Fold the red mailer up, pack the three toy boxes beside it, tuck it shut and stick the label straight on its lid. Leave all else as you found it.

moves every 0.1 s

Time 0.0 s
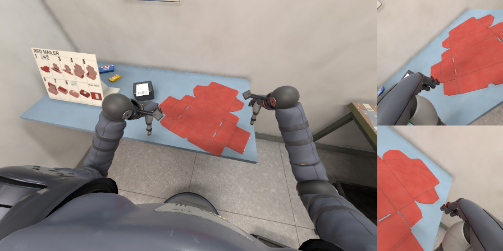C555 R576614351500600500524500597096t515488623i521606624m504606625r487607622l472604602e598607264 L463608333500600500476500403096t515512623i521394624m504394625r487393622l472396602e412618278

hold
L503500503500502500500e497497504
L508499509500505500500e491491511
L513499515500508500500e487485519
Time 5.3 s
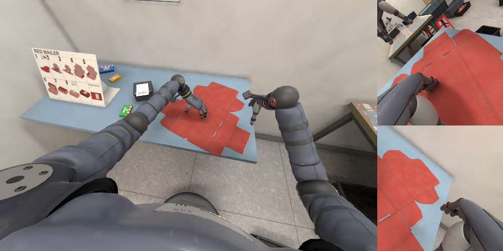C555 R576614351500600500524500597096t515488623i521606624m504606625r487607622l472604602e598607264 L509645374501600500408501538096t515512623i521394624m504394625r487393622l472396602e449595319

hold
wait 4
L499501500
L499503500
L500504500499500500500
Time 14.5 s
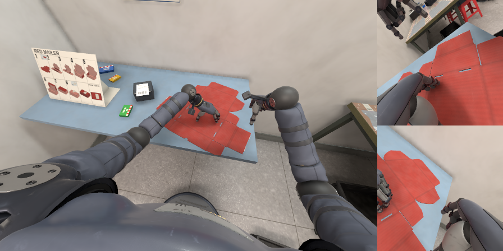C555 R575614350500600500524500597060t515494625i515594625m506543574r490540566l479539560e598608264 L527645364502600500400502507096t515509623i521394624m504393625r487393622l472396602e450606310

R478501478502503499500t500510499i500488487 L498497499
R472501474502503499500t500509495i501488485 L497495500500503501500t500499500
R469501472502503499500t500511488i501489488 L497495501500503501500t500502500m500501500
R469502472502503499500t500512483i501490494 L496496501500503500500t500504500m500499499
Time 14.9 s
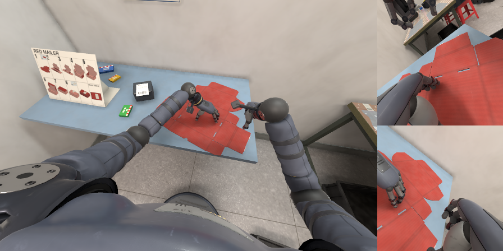C555 R564614339501600504528496596037t516508620i516577609m506543574r490540566l479539560e594613259 L525644364501600500401501510096t515508623i521394624m504395627r487393622l472396602e450605311

R470503473501504499500t501510487i501493499 L495498502500504500500
R470504475501504500500t501512493 L494499504500504500500t500502500
R470504478502504500500t500502499i501498499 L493500505500504500500m500499499
R470505480502504499500t500508498i501491497m500500498r500500498l500500498 L492500506500504500500
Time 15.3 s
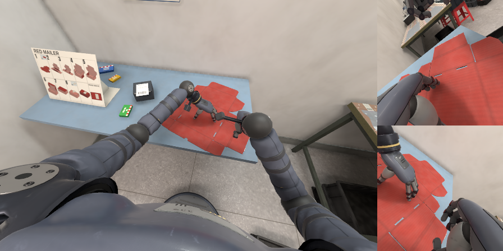C555 R551616328502600507534493594021t516520607i517570608m506543574r490540566l479539560e587618256 L523643365502600500401502516096t515512623i521394624m504394626r487393622l472396602e449603312

R471505483502503499500t500502499i500499500m501500500r500501500l501500500 L492499507500504499500
R471505486501503499500t501503499i500501501m500500501r500500501 L492499508500504499500
R471505490501504499500t501501500r500500501l500500501 L492499508500504500500
R471506493502504499500e481504506 L491499509500504500500
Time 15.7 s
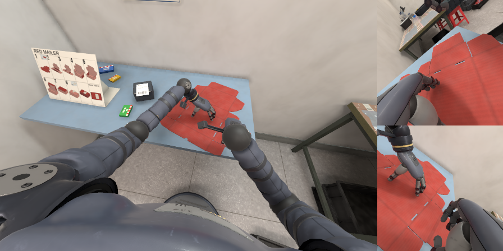C555 R539618322504599509539490592018t517523606i517569608m506543574r490540566l479539560e579621257 L519643368502600500402502522096t515512623i521394624m504394625r487393622l472396602e449601315

R472507496502503499500 L491499508500504500500
R473508499502503499500 L492500507500504500500
R473508502503504499500 L493500507500503500500
R473510504503504499500 L493501506500503500500
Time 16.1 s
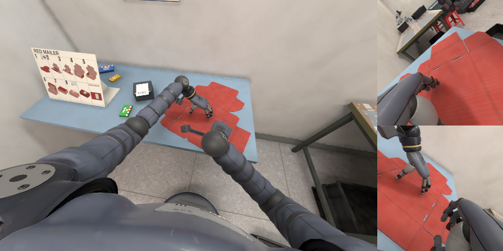C555 R527621322507599513544486589017t517524606i517569608m506543575r490540566l478539560e570622259 L516643372503600499404503527096t515512623i521394624m504394625r487393622l472396602e449598317

R474513506503504498500 L493501505500504500500
R474517507504504498500 L494500505500504500500
R474520508504503498500 L495500505500504500500
R475522508504503498500 L496501503500504500500
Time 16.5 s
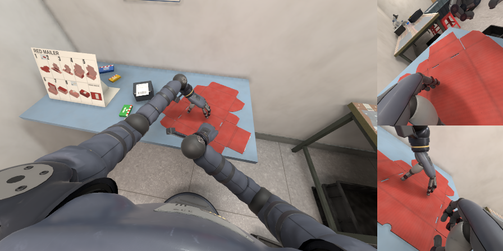C555 R516628325510598517548480585017t517524606i517569608m506543575r490540566l478539560e561623259 L513643374503600499406503533096t515512623i521394624m504394625r487393622l472396602e450595319

R476522508503503498500e486497506 L497503502500504500500
R479519507503503499500e493493513 L497505501500504500500
R484515506503502499500e498492516 L498505501
R490510504502501500500e499494512 L499503501500501500500
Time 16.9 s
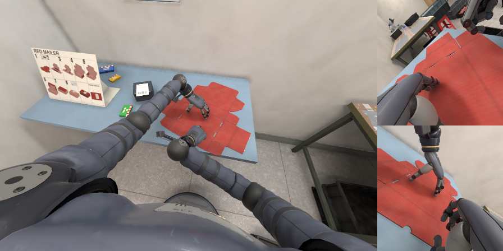C555 R507636328514597521551475582017t517524606i517569608m506543575r490540566l478539560e557621263 L512645374503600499407503538096t515512623i521394624m504394625r487393622l472396602e452594319

R496504502 L500501500500501500500
L500500500
R500500500500500500500
hold
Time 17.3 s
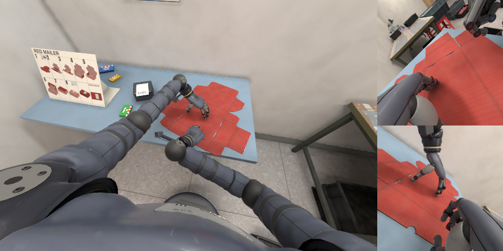C555 R506637329514597522551474582017t517524606i517569608m506543575r490540566l478539560e557620265 L512645375503600499408503538096t515512623i521394624m504394625r487393622l472396602e452593320

hold
L500501500
L500504500
L500506499
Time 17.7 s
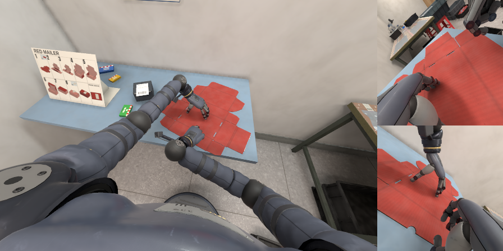C555 R506637329514597522551474582017t517524606i517569608m506543575r490540566l478539560e557620265 L512645375503600499408503538096t516513623i521394624m504394625r487393622l472396602e452593320

L500507499
L499508500
L499508500
Lt499498501
hold
Lm499499501
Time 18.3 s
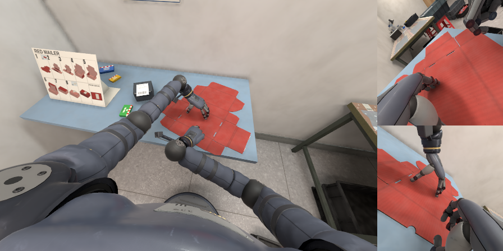C555 R506637329514597522551474582017t517524606i517569608m506543575r490540566l478539560e557620265 L512646375503600500408503538096t516513623i521394624m504394625r487393622l472396602e453594320

hold
hold
L500509499t499498501
Lt499497501
hold
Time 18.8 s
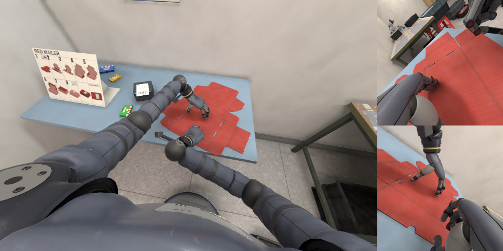C555 R506637329514597522551474582017t517524606i517569608m506543575r490540566l478539560e557620265 L512646375504600500408504538096t515513623i521394624m504394625r487393622l472396602e453594320

Lm499499501
R501502502
R501507502498500501500e503498503
R502511502 L499509500t499496501
R502511502498500501500
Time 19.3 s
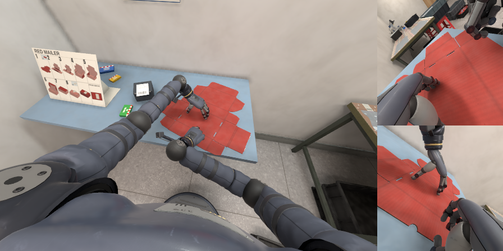C555 R506640329513597520552476582017t517524606i517569608m506543575r490540566l478539560e558620266 L512646375504600499408504538096t515513623i521394624m504394626r487393622l472396602e453594320

R502511502498500502500
R501511502498500502500 L500508499
R501512502498500501500
R501512502497500501500e502500500
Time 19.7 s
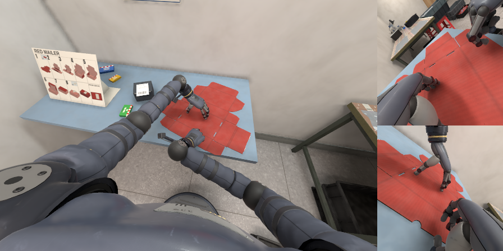C555 R507645329511598517552479583017t517524606i517569608m506543575r490540566l478539560e559621264 L512646375504600499408504538096t515513623i521394624m504394626r487393622l472396602e453594320

R501509502 Lt499496501
R501505502
hold
Lm499499500
Lt499495501
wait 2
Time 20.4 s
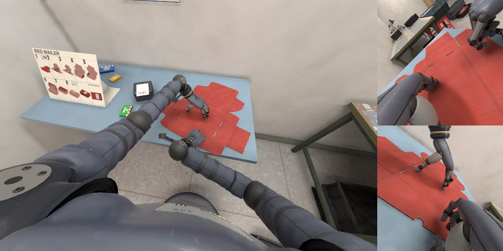C555 R507647329511598516552480583017t517524606i517569608m506543575r490540566l478539560e559621264 L512646375504600499408504538096t515513622i521394624m504393625r487393622l472396602e453594320

R501501502 Lt500494502
hold
Lt500493502
hold
Lt500492501
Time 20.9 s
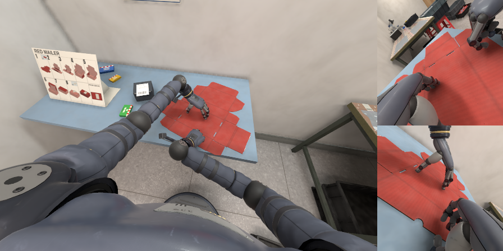C555 R507647330511598516552481583017t517524606i517569608m506543575r490540566l478539560e559621264 L512646375503600500408503538096t515512623i521394624m504393625r487393622l472396602e453594320

Lt500493501
Lt500494501
R500502501 Lt500496501m500501500
R501503501
R501503501 L501508499
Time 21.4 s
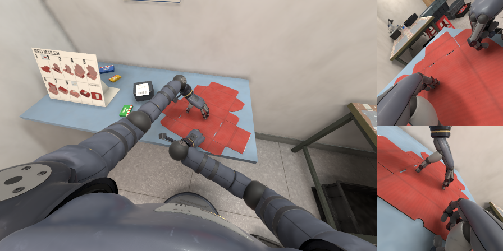C555 R507647329511598516552481583017t517524606i517569608m506543575r490540566l478539560e559621264 L512646375503600500408503538096t515512623i521394624m504393625r487393622l472396602e453594320

R501503502 Lm500502501
hold
R500502501
R500503501
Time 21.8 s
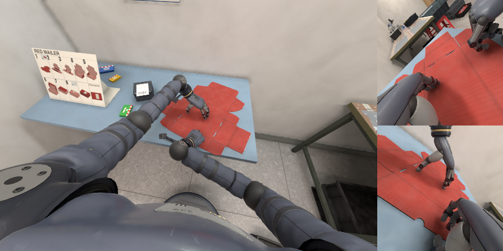C555 R507648330511598516552481583017t517524606i517569608m506543575r490540566l478539560e559621264 L512646375503600500408503538096t515512623i521394624m504393625r487393622l472396602e453593320

R501503501
R501503502 Lm499502501
R501503501
R501503501 Lt499495501
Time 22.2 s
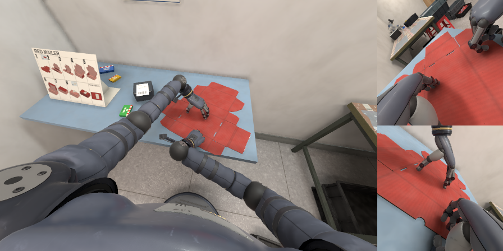C555 R507649330511598516552481583017t517524606i517569608m506543575r490540566l478539560e559621264 L512646375503600500408503538096t515512623i521394624m504393625r487393622l472396602e453594320

R501503501
R501503501
R501501501 Lm499503502
hold
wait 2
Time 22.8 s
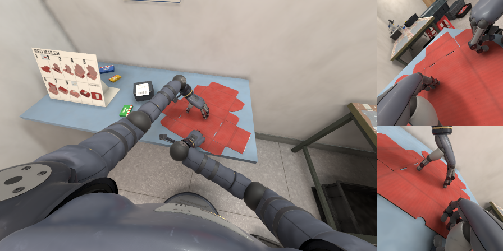C555 R507649330511598516552481583017t517524606i517569608m506543575r490540566l478539560e559621263 L512645375504600500408504538096t515512623i521394624m504393626r487393622l472396602e453594320

hold
hold
Rt499500500 Lm500503500
Lm500504500
Rt499500501
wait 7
Lm499505502
Rt500499500
hold
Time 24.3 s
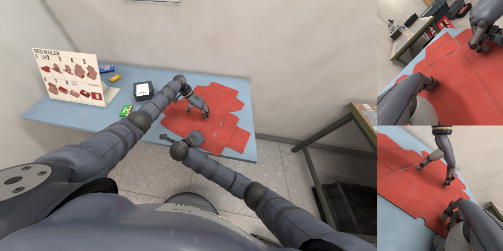C555 R507649330511598516552481583017t517524607i517569608m506543575r490540566l478539560e559621263 L512645375503600500408503538096t515512623i521394624m504393626r487393622l472396602e453594320

Rt500499499
hold
hold
hold
Rt500500501
hold
Lm500505501
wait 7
Lm499505500
hold
R501501502499500501500
R501501503498500502500
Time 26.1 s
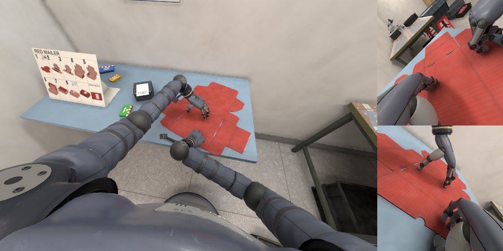C555 R507649330510598515553482583017t517524607i517569608m506543575r490540566l478539560e559621263 L512646375503600500408503538096t515512623i521394624m504393624r487393622l472396602e453594320

R501502503497500502500
R501502503497500502500 Lm500505502
R502501503
R502501503 Lt500496500
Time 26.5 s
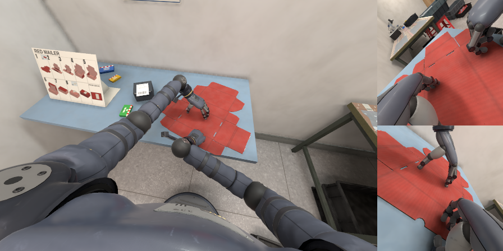C555 R508650331507599512553486584017t517524607i517569608m506543575r490540566l478539560e559621264 L512646375503600500408503538096t515512623i521394624m504393625r487393622l472396602e453593320

hold
R502501502
R502501503
R502501503t501500500
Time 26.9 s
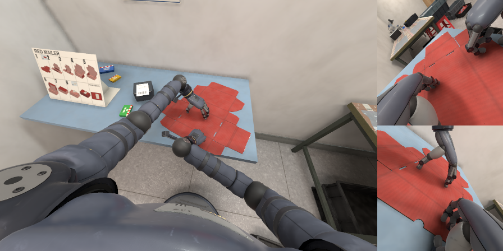C555 R508650331508599512553486584017t517524607i517569608m506543575r490540566l478539560e560621264 L512646375503600500408503538096t515512622i521394624m504393625r487393622l472396602e453593320

R501501503 Lt500496501m500506501
R501501503
R502501503
R502501504
R500501501 Lm500505502
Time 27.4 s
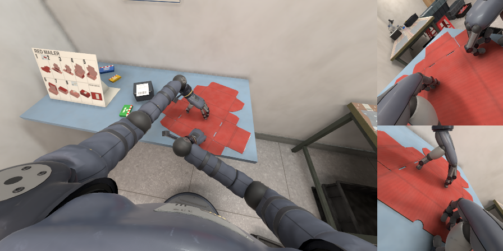C555 R508649332507599512553486584018t517523607i517569608m506543575r490540566l478539560e560621264 L512646375503600500408503538096t515512622i521394624m504394625r487393622l472396602e453594321

Rt500501499
hold
hold
Lm499504501
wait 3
Rt499501500
hold
hold
Lm500503500
hold
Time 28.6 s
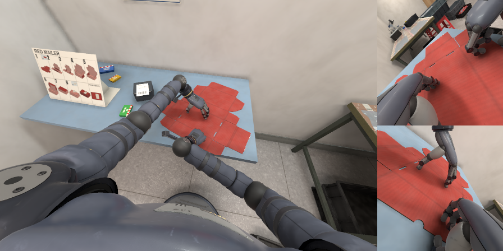C555 R508649331508599512553486584017t517524607i517569608m506543575r490540566l478539560e560621264 L512645375504600500408503539096t515512622i521394624m504394626r487393622l472396602e453593320

hold
Rt500501499
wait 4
Lm499503501
hold
Lm499503502
hold
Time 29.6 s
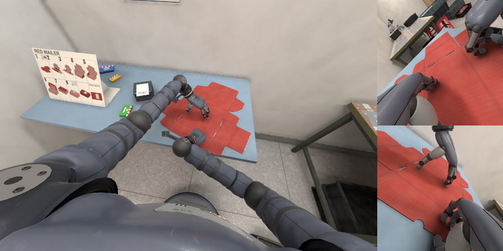C555 R508650331508599512553486584017t517524606i517569608m506543575r490540566l478539560e560621264 L512645375503600500408503539096t515512622i521394624m504394625r487393622l472396602e453593320

hold
hold
Lm500502501
hold
Rt500501500
L500509499
R501501502 Lm500502500
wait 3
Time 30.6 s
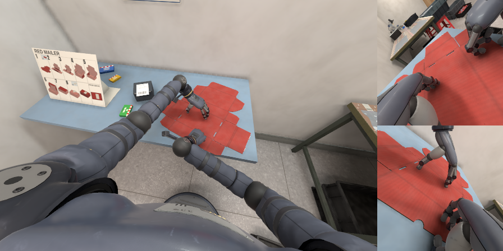C555 R508649331508599512553486584017t517524607i517569608m506543575r490540566l478539560e560621264 L512646375503600500408503538096t515512622i521394624m504394625r487393622l472396602e453594320

R501501503
hold
R501500502
R501499502t500501499
R501499502
R501498502
